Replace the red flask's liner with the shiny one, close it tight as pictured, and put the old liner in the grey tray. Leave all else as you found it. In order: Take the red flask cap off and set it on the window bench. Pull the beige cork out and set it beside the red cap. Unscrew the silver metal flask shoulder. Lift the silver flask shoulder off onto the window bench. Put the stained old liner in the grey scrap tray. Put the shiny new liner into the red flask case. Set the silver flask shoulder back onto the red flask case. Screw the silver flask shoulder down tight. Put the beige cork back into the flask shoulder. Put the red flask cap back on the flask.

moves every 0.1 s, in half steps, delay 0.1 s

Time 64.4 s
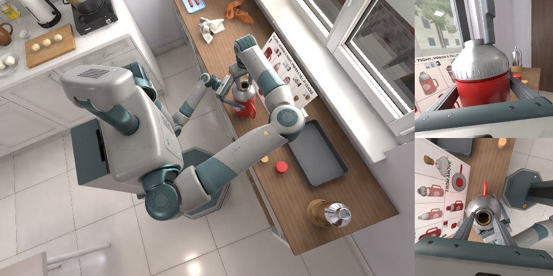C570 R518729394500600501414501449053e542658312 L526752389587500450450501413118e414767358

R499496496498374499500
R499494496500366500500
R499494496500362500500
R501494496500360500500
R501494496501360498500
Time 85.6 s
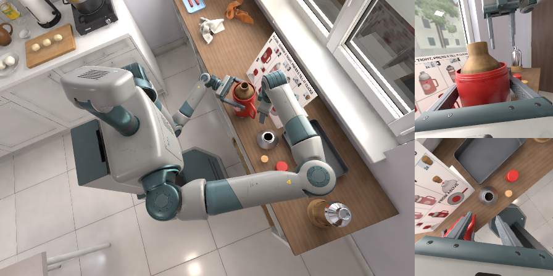C570 R538727357500600500451500413070e557661275 L526752389587500450450500413118e414768359

R441448595
R440470597e467474607
R437486600 Le503500503
R437496602e459494605
R437498600 Le502490501
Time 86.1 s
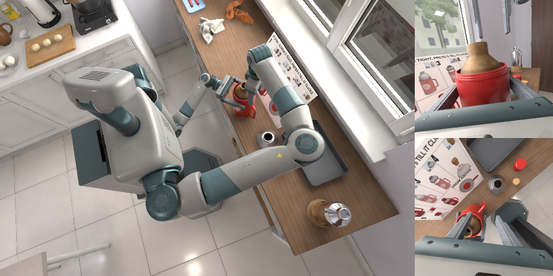C570 R526721378500600500450499413070e550655297 L526752389587500450450500413118e414768359

R445506588
R458512573
R477520552
R489528532
R496526513
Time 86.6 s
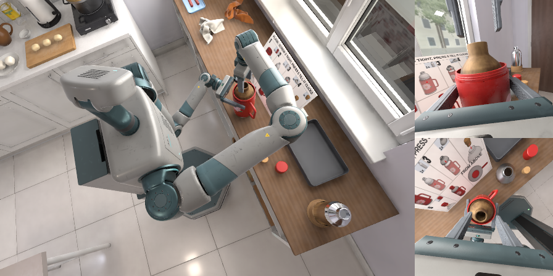C570 R518724393500600499450499413070e543658312 L526752390587500450450500413118e414768359

R499514504
hold
hold
hold
R498506499501500498486
R498516501
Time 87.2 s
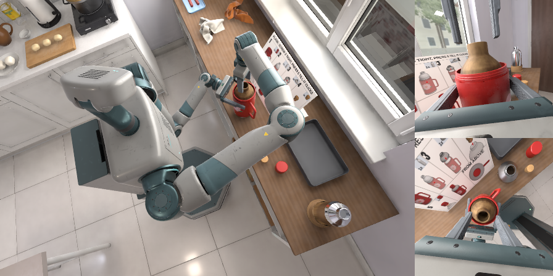C570 R518726394500600500451500413068e542659312 L526752390587500450450500413118e414768359

R498522501
R497524503
R499524502
R499524502
R500516500
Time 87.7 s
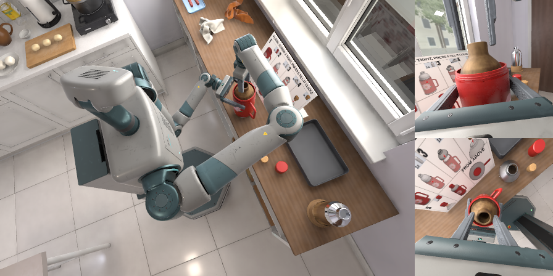C570 R518731395501600500450500413056e542662313 L526752390587500450450500413118e414768359

hold
hold
hold
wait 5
R499498496500498500460
R497500495500498500460
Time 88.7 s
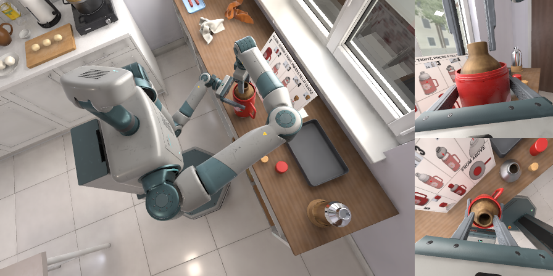C570 R518733395501600500451500413055e542663313 L526752390587500450450500413118e414768359

R497500495500500500460
R497500495500500500490
R499500496500500500490
R499500498500500500490
hold
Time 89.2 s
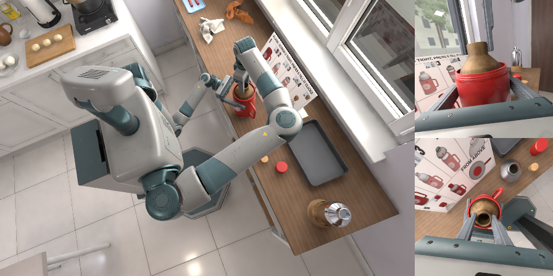C570 R518733395501600500451501413044e542663313 L526752390587500450450500413118e414768359

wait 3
R499498498
R499496498
R499490496
R501482496
R499474498
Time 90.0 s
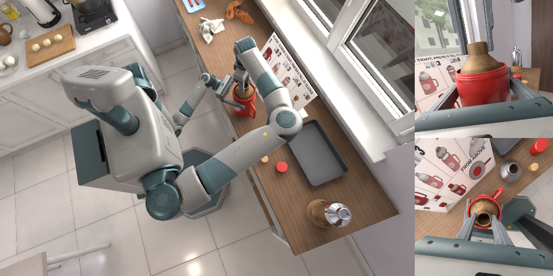C570 R518732395501600500451500413044e542663313 L526752390587500450450500413118e414768359

R499468498
R497458497
R499452496
R497446495
R497442495
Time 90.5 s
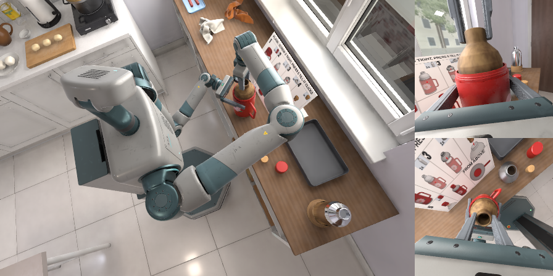C570 R518724394501600500451500413044e542658313 L526752390587500450450500413118e414768359

R499436498
R499432498
R499430498
R497430497
R497428495
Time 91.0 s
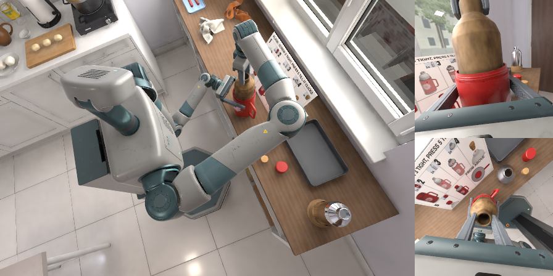C570 R518711394501600500451500413044e541650313 L526752390587500450450500413118e414768359

R497426497
R497428497
R496430499
R497430497
R497430497
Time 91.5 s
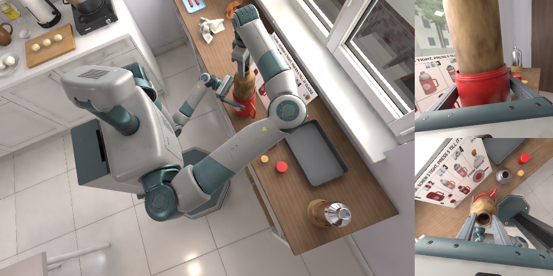C570 R518697394501600500451500413044e540642313 L526752390587500450450500413118e414768359

R499428498
R499428498e486446498
R500430500e482434497
R500432500
R500440500
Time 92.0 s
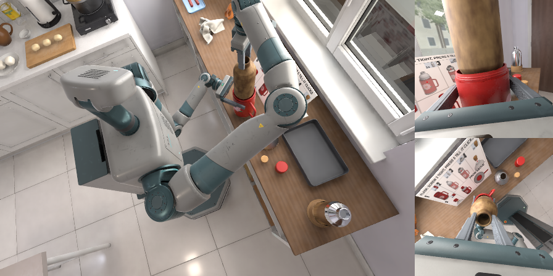C570 R518683395500600500451500413044e537631313 L526752390587500450450500413118e414768359

R501448496
R501460496
R502470494
hold
R499490496
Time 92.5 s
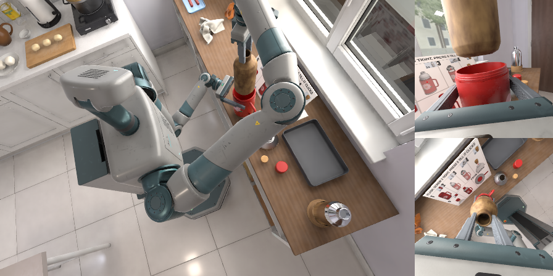C570 R518676395501600500451500413044e535626313 L526752390587500450450500413118e414768359

hold
hold
hold
R503496482
R512496466
R525496443
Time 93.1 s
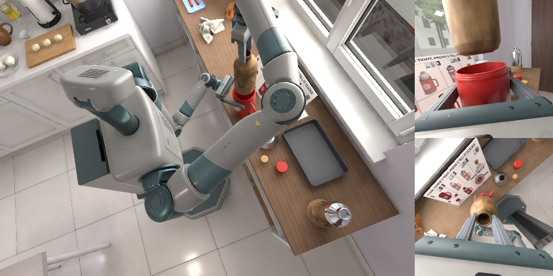C570 R519676393501600500451500413043e536626311 L526752390587500450450500413118e414768359

R534496427e539498432
R541498416499500502500e537482417
R544498415e534478412
R545496417
R544496421
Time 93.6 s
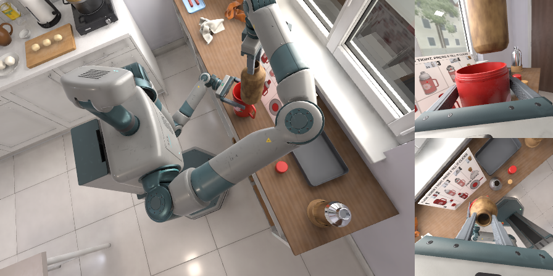C570 R527676377500600500451500413043e544623295 L526752390587500450450500413118e414768359

R548498422
R553502424
R558504423
R560506424
R562510424
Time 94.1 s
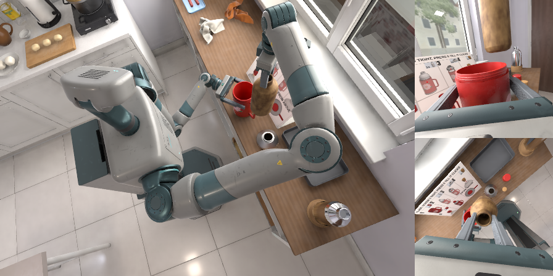C570 R539677362500600500451500413044e550626279 L526752390587500450450500413118e414768359

R563516427e521518427
R564520431
R565522434
R565524436
R567524436
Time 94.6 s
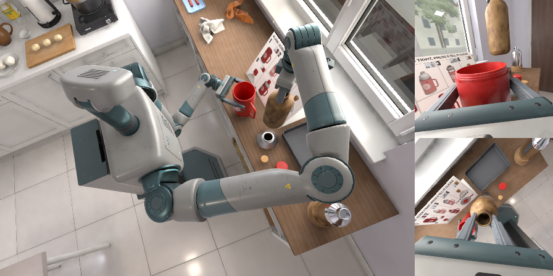C570 R552682348500600500451500413044e554630264 L526752390587500450450500413118e414767359

R564524439
R564524446
R564522452
R565524456
R571526458
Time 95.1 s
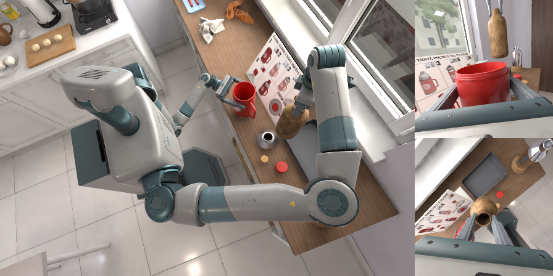C570 R566687337500600500451500413044e555636254 L526752389587500450450500413118e414767359

R576530462
R583532466
R586536469
R588538471
R587542473
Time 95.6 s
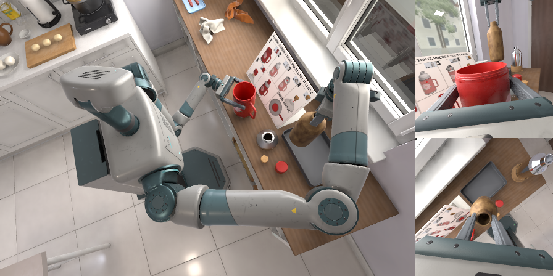C570 R584695330500600500451500413044e557641250 L526752389587500450450500413118e414767359

R581546478
R573550484
R560552486
R550556487
R541562487
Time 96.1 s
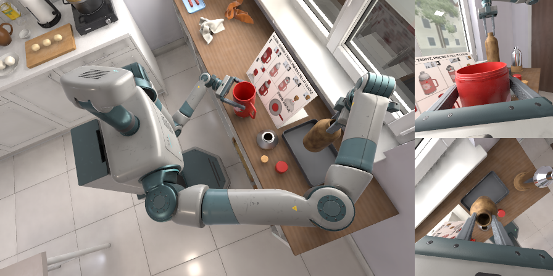C570 R599706326500600500451500413043e558648252 L526752389587500450450500413118e414767359

R535570487
R529578488
R518584487e503540505
R511582491 Le503502503
R504576495
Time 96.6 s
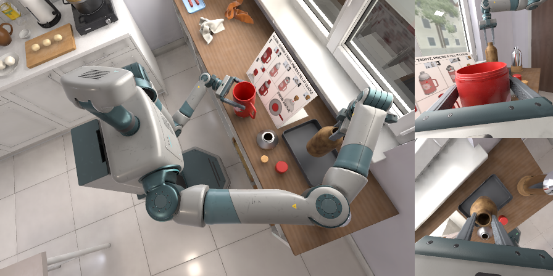C570 R605723323500600500451500413043e558656252 L526752389587500450450500413118e414768359

R502556501
R498540501
R498520501
hold
hold
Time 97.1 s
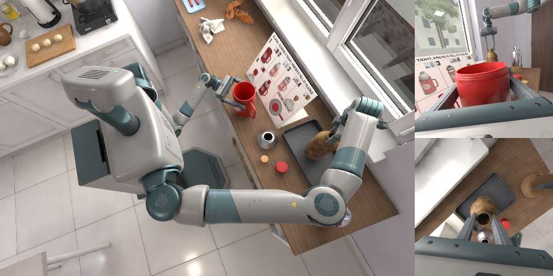C570 R606732323500600500451500413043e558660252 L526752389587500450450500413118e414768359

R496496501
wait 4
R496496501
hold
hold
R498496501
hold
R498498501
R498500501
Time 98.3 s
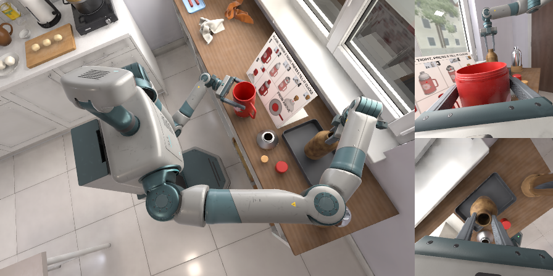C570 R606732324500600500451500413043e558660253 L526752389587500450450500413118e414768359

R498502499
R498502499
R498502499
hold
R496500501
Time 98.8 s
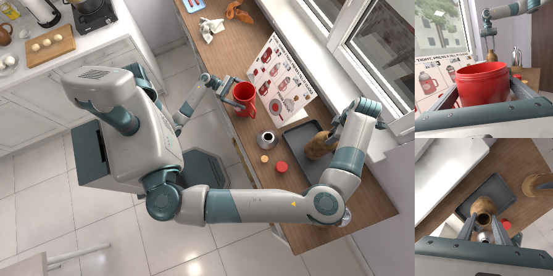C570 R606734324500600500451500413043e558661253 L526752389587500450450500413118e414768359

hold
R496500499
R498500499
R498500499
R498500501
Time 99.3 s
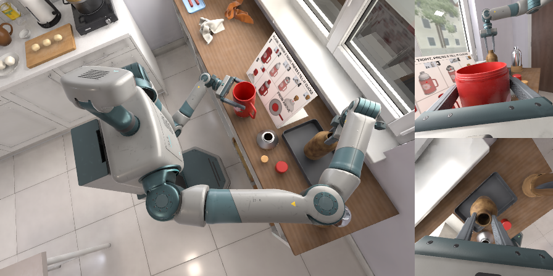C570 R606735324500600500451500413043e558662253 L526752389587500450450500413118e414768359

R498500501
hold
R498500499
R498502499
R498496499
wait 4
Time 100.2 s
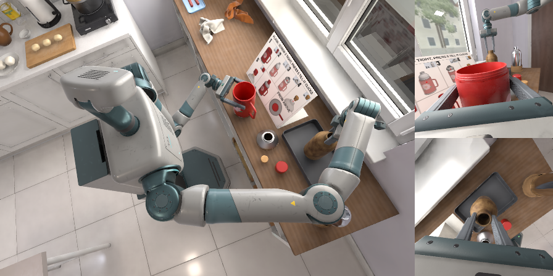C570 R606735324500600500451500413043e558662253 L526752389587500450450500413118e414768359

hold
R496498499500500500524
hold
hold
hold
hold
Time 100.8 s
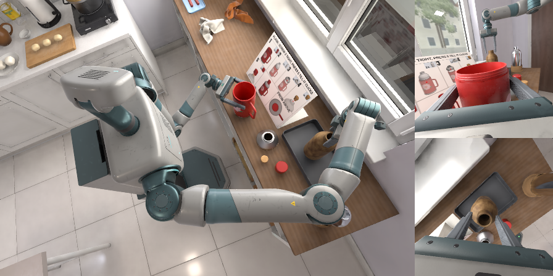C570 R606735324500600500451500413067e558662253 L526752389587500450450500413118e414768359

hold
hold
R496472499
R497446497
R498424493
R497420482
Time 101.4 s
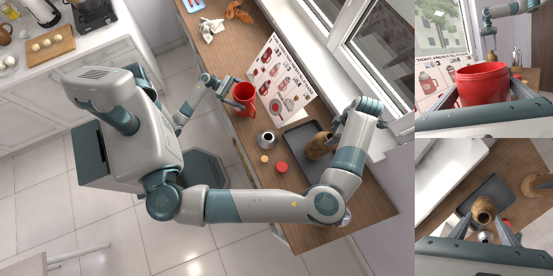C570 R606729324500600500451500413067e558658252 L526752389587500450450500413118e414768359

R494432450
R494450415
R495470390
R495484382
R493492381
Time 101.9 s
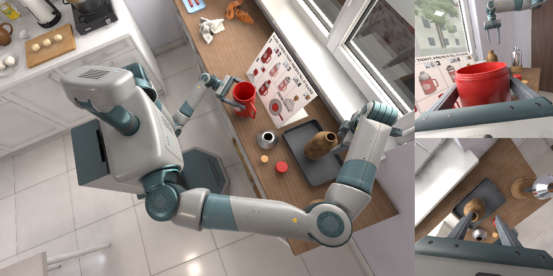C570 R605719308500600500451500413067e556654237 L526752389587500450450500413118e414768359

R494496379
R493498381
R493502381
R492502385
R491500387500502500500
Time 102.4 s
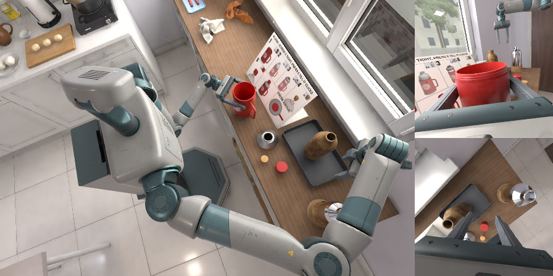C570 R604719283500600500451500413067e551655216 L526752389587500450450500413118e414768359

R493500390e465500421
R495502390
R496502393
R495504394
R495516403
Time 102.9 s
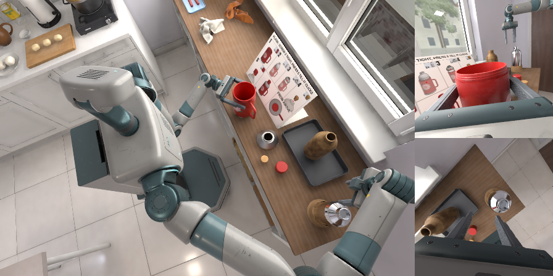C570 R603720260500600501450501413067e542655200 L526752389587500450450500413118e414767359

R496530415
R496536434
R497532453
R500518473
hold
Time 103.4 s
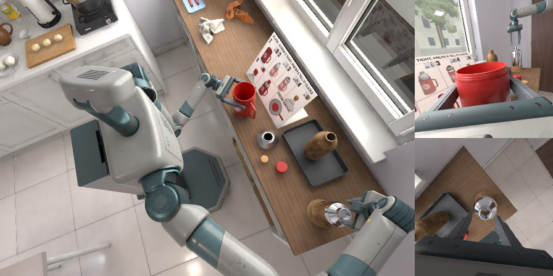C570 R603726247500600500450500413067e537658192 L526752389587500450450500413118e414767359

R497500497
hold
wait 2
R498504499500500500488
R498512499
R498522499
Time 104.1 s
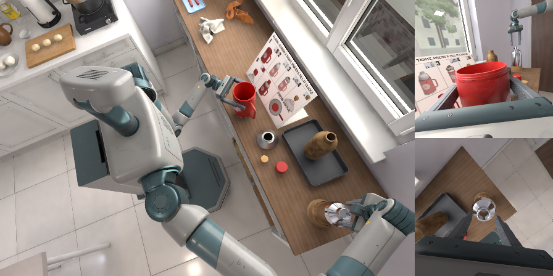C570 R603727246500600500450500413056e537659192 L526752389587500450450500413118e414767359

R500528500
R500530500500498500500
R500528500
R498522499
R498514499
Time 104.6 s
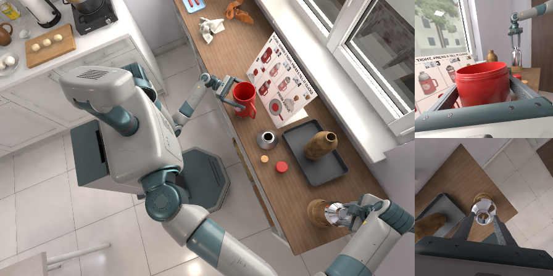C570 R604733246500600500451500413055e537661192 L526752389587500450450500413118e414767359

R498508499
hold
hold
hold
hold
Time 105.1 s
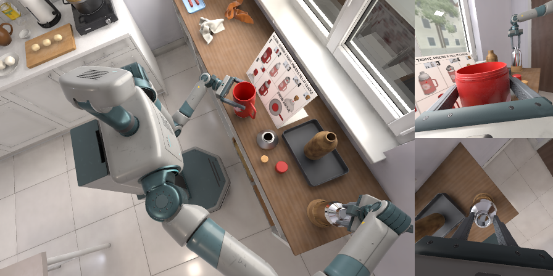C570 R604735245500600500451500413055e537662192 L526752389587500450450500413118e414767359

R496496505500500500494
R496496507
hold
hold
hold
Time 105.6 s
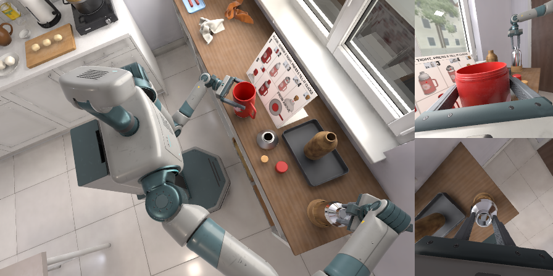C570 R604735246500600500451500413049e538662192 L526752389587500450450500413118e414767359

hold
R498496501500500500460
R498496501500500500460
R498498501500500500460
R498498501498500499490
R496498501498500499490
R496498501500500500490
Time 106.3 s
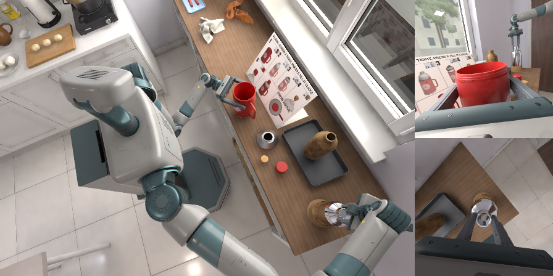C570 R604735246500600500451500413043e538662193 L526752389587500450450500413118e414767359

hold
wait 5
R498494501
R498492501
R498486501
R498480501
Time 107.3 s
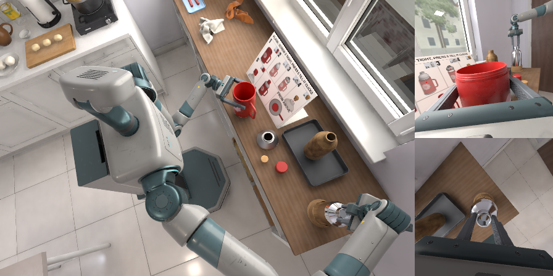C570 R604735246499600500451500413043e538662192 L526752389587500450450500413118e414767359

R497472503
R497466503
R498456501
R498450501e503478505
R498442501
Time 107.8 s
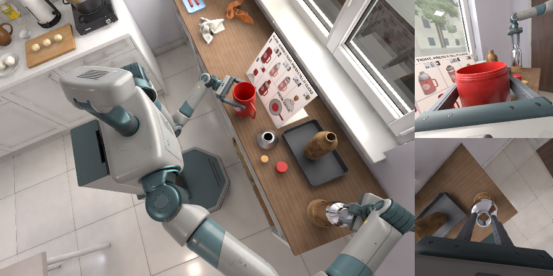C570 R604729246499600500451500413043e538659192 L526752389587500450450500413118e414767359

R496438499
R498436499
R498438499
R498446501
R497456503
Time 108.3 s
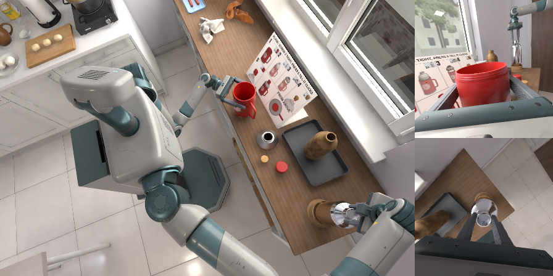C570 R604718246499600500451500413043e538655193 L526752389587500450450500413118e414767359

R497470503
hold
hold
hold
hold
R487482509
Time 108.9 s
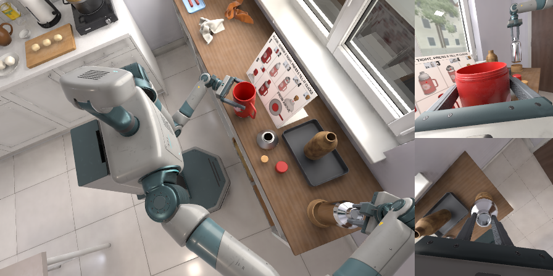C570 R604714246499600500451500413043e538654193 L526752389587500450450500413118e414767359

R475468520
R465448536499500498500
R457436546
R453430555
R449428560500502500500e509468519
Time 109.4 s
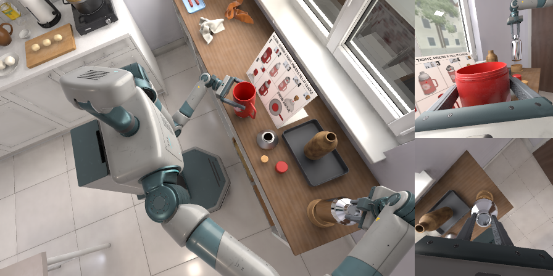C570 R599706251500600500451500413043e538650194 L526752389587500450450500413118e414767359

R449434562
R447440566
R446446570
R444450571
R444450571
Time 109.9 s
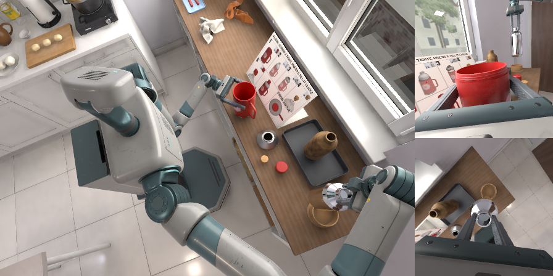C570 R589694265500600499450500413043e540645198 L526752389587500450450500413118e414768359

R446452572e516470538
R444454577
R442458583
R439460586
R439464586
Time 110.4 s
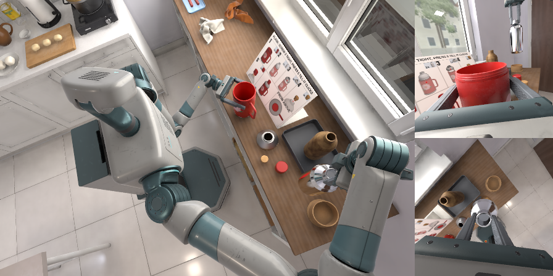C570 R578686280500600499450500413043e544639207 L526752389587500450450500413118e414768359

R442468583
R447474582e520470560
R447478582
R444480586
R441482587
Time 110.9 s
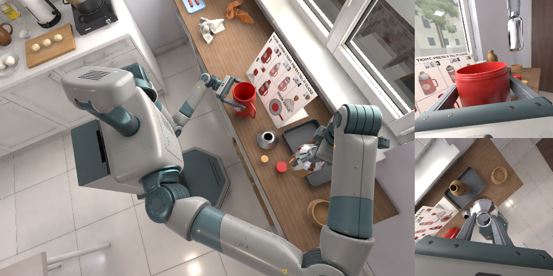C570 R567680298500600499450499413043e548633219 L526752389587500450450500413118e414768359

R439484588
R443486588
R448486587e512476579
R450488585
R450490585
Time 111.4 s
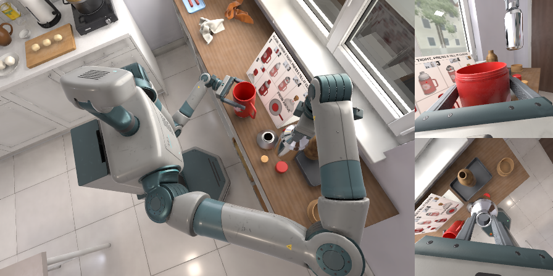C570 R556678316500600499450500413043e551628235 L526752389587500450450500413118e414768359

R449492587
R449492587
R451490590e500480592
R454490593
R454488593
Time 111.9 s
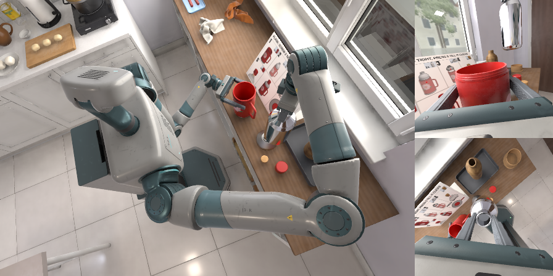C570 R546677334500600499450499413043e552624253 L526752389587500450450500413118e414767359

R454488593
R453486590
R453488590
R451492590e479484594
R448496591
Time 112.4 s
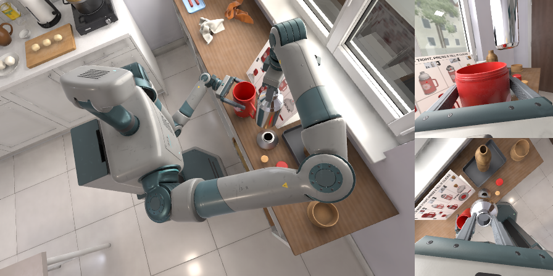C570 R538675353500600499450499413043e549621273 L526752389587500450450500413118e414767359

R451500590
R455500591
R457498590
R455498591
R452500592
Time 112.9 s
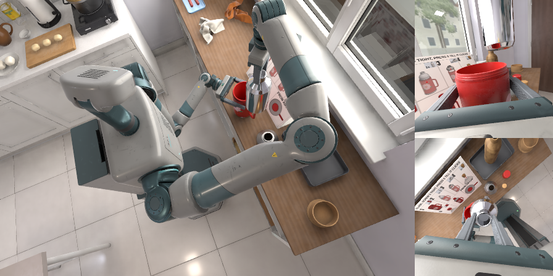C570 R528676373500600499450499413043e543620292 L526752390587500450450500413118e414767359

R452504592
R456506585
R464506575
R472504559
R480502540
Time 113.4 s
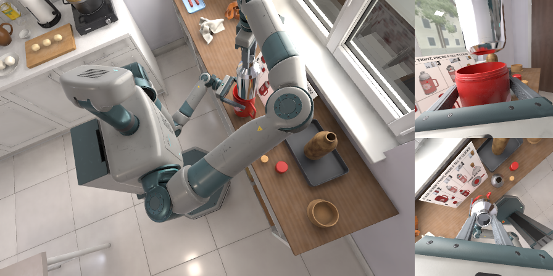C570 R520677391500600499450499413043e535621310 L526752390587500450450500413118e414767359

R488500521
hold
hold
hold
hold
hold
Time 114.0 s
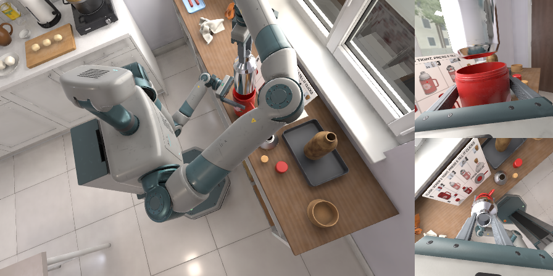C570 R518678395500600499450500413043e533621313 L526752390587500450450500413118e414767359

R499496496
R500496494
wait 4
R497498495
R498502493502498501500
R496506491
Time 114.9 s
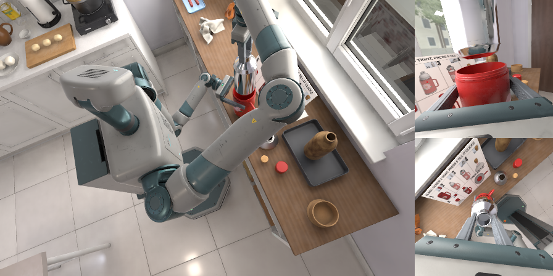C570 R518678395500600500450500413043e534622312 L526752390587500450450500413118e414767359

R498510491
R498510493
R497510495
R495510494
R497510495
